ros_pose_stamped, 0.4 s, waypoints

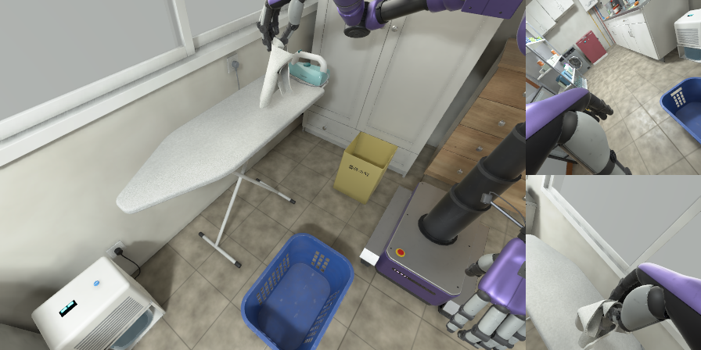R 382 -900 1205, 3 -9 -100, 34 -94 10, 4, tips 24 87 213, 37 116 219, 7 117 218, -22 116 213, -48 119 192. L 662 -5 792, 0 0 -100, -100 0 0, 168, tips 26 19 216, 37 -182 218, 7 -183 219, -22 -184 213, -49 -181 180. Camera 1195 -330 1591, -51 -42 -75, -62 78 -1
right_pose: {position: {x: 0.3818, y: -0.9002, z: 1.2055}, orientation: {x: 0.984, y: 0.172, z: 0.006, w: 0.048}}
right_gripper: {position: 0.0037}
right_thumb: {thumb_x: 0.0235, thumb_y: 0.0870, thumb_z: 0.2129}
right_index: {index_x: 0.0366, index_y: 0.1162, index_z: 0.2188}
right_middle: {middle_x: 0.0072, middle_y: 0.1175, middle_z: 0.2181}
right_ring: {ring_x: -0.0218, ring_y: 0.1157, ring_z: 0.2129}
right_little: {little_x: -0.0483, little_y: 0.1190, little_z: 0.1915}
left_pose: {position: {x: 0.6619, y: -0.0045, z: 0.7915}, orientation: {x: 0.707, y: -0.707, z: 0.000, w: 0.000}}
left_gripper: {position: 0.1680}
left_thumb: {thumb_x: 0.0263, thumb_y: 0.0185, thumb_z: 0.2162}
left_index: {index_x: 0.0369, index_y: -0.1824, index_z: 0.2183}
left_middle: {middle_x: 0.0070, middle_y: -0.1830, middle_z: 0.2192}
left_ring: {ring_x: -0.0219, ring_y: -0.1839, ring_z: 0.2128}
left_little: {little_x: -0.0490, little_y: -0.1808, little_z: 0.1800}

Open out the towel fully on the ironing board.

right_pose: {position: {x: 0.4081, y: -0.8850, z: 1.2239}, orientation: {x: 0.994, y: 0.099, z: 0.002, w: 0.045}}
right_gripper: {position: 0.0000}
right_thumb: {thumb_x: 0.0302, thumb_y: 0.1053, thumb_z: 0.2049}
right_index: {index_x: 0.0357, index_y: 0.1017, index_z: 0.2143}
right_middle: {middle_x: 0.0074, middle_y: 0.1123, middle_z: 0.2159}
left_pose: {position: {x: 0.6620, y: -0.0048, z: 0.7911}, orientation: {x: 0.707, y: -0.707, z: 0.000, w: 0.001}}
left_middle: {middle_x: 0.0070, middle_y: -0.1829, middle_z: 0.2193}
